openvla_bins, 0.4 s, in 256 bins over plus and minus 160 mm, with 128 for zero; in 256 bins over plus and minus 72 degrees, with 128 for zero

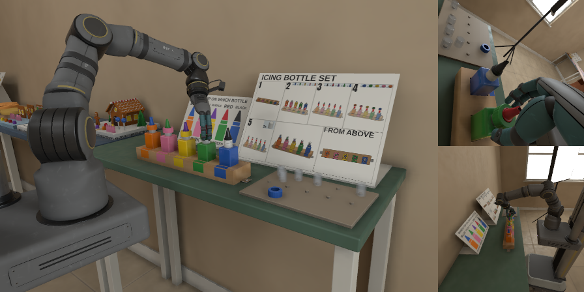R -38 -33 902, 4 96 28, 10 27 -96, 41, tips 13 13 104, 20 66 105, 5 66 105. Base. Camera 329, -4 -96 -28

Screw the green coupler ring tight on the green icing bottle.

129 127 127 126 99 120 133 128 128 128 128 128 128 129 129 128 128 128 128
